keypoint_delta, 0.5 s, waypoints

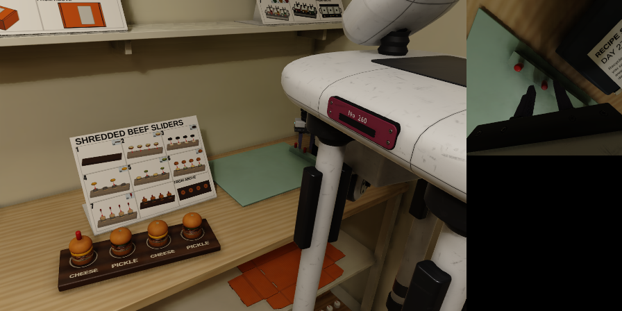R 326 610 1372, 0 100 0, 99 0 -11, 36. Base. Camera 673, 1 43 90, 100 -2 0

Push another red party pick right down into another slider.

R501514500500499499500499500 B500500500
